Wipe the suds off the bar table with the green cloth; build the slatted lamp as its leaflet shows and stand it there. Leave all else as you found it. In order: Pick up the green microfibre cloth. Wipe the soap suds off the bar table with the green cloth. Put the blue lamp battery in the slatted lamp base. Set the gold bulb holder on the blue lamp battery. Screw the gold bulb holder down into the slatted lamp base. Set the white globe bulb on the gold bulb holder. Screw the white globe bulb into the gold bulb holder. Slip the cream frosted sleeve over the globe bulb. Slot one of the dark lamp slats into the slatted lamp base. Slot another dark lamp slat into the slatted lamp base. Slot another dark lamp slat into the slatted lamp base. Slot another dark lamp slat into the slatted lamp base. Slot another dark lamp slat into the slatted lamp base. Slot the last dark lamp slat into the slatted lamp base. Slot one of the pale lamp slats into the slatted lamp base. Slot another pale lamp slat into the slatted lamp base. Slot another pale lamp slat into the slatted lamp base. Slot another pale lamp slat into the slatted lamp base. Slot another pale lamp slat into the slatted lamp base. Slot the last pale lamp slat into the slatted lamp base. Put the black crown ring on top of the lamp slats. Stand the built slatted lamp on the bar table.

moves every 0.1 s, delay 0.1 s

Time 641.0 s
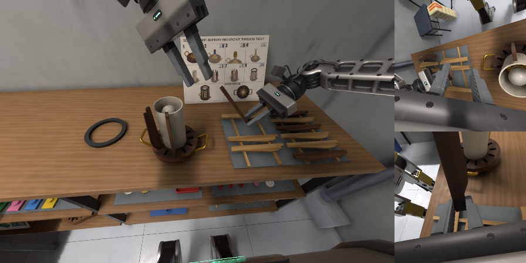C548 R539575329425561474467500594020e614520283 L502532314549585480421553531036e420481279 E495548

L508500502499482497500
L507501503500482498500
L507501503500482498500
L507502503500482497500
L507502503500482497500
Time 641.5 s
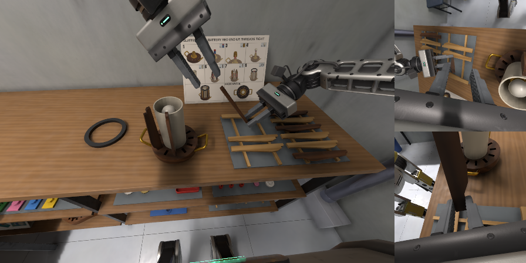C548 R539575329425561474467500594020e614520283 L506533315556583496417556505036e418478275 E495548

L506501504500482497500
L506501503501482497500
L506501503501483498500
L505501502501486499500
L504501502500490499500
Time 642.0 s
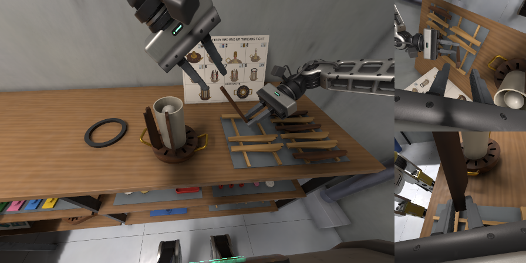C548 R539575329425561474467500594020e614520283 L509534317558580517424560477036e422470266 E495548

L502501501500495499500
hold
hold
hold
L502503501
L505507502501499501500
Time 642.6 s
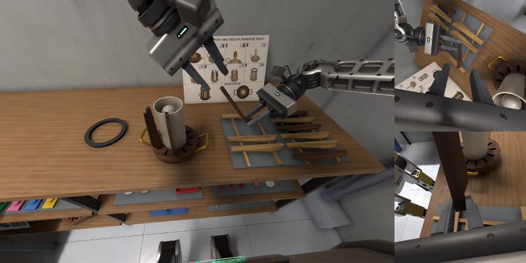C548 R539575329425561474467500594020e614520283 L510534318558579520425561474036e423469265 E495548

L508512505
L511514506
L512516506
L512517505
L509514503
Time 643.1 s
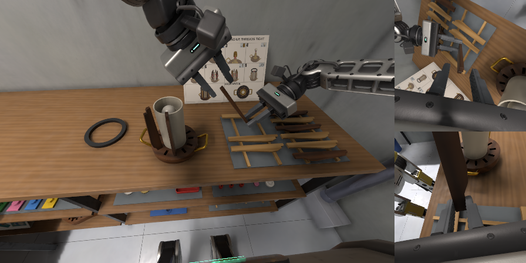C548 R539575329425561474467500594020e614520283 L514540320557580521425561474036e429469269 E495548

L506510502
L503505501
hold
L500500500501500500500
hold
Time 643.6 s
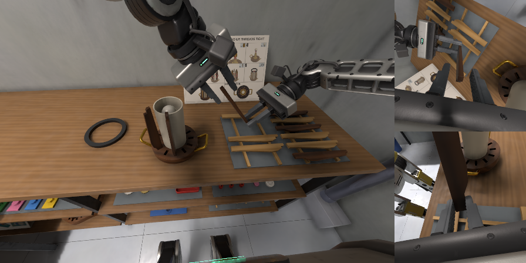C548 R539575329425561474467500594020e614520283 L517545321557580521425561474036e432471272 E495548

hold
L500500500500500500464
hold
hold
hold
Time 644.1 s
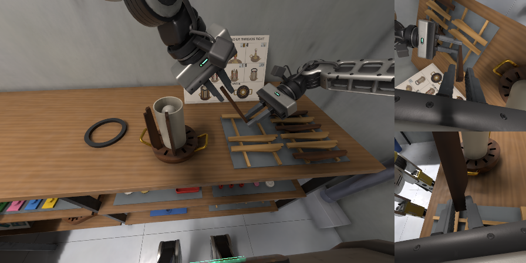C548 R539575329425561474467500594020e614520283 L517545321557579522425561474007e432470272 E495548

L500500500
hold
hold
R500500500500500499514
R500500500500500499511
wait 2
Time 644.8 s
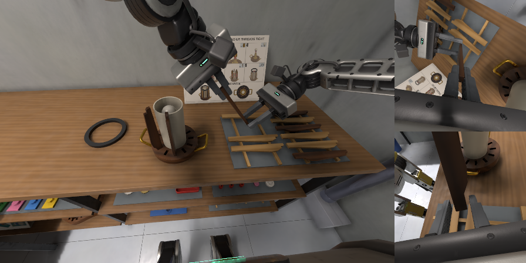C548 R539575329426562474467500594031e614519283 L517545321557579522425561474007e432470272 E495548

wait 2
R506496502
R513491504 L500500500499500501500
R518487506 L499498500498502507500
R519486505501499500500 L497495499497504514500
R516491501503493501500 L496494499496505517500
